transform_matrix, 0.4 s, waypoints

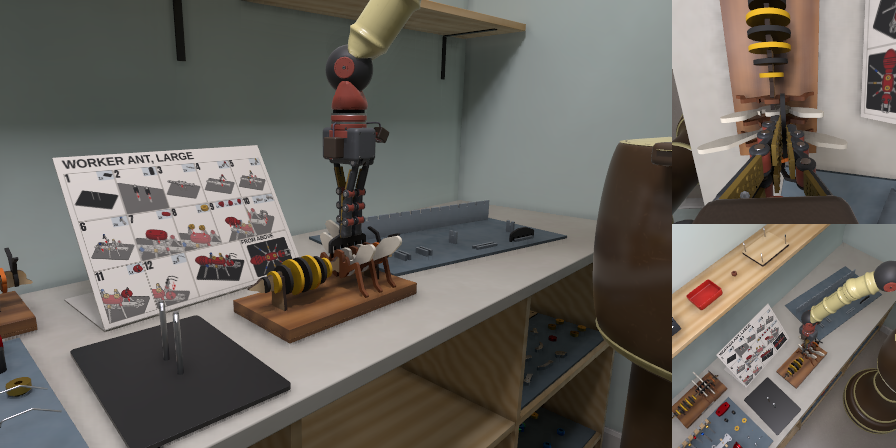R 375 503 132, -1 1 -100, 94 35 0, 5. Base. Camera -431 849 338, 90 -36 -23, -37 -93 0
matrix: -0.353 0.935 -0.006 0.375 0.935 0.354 0.009 0.503 0.011 -0.002 -1.000 0.132; gripper: 0.005
base: 0.000 0.000 0.000

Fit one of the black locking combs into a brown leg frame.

matrix: -0.353 0.935 -0.005 0.375 0.935 0.353 0.009 0.503 0.011 -0.002 -1.000 0.126; gripper: 0.000
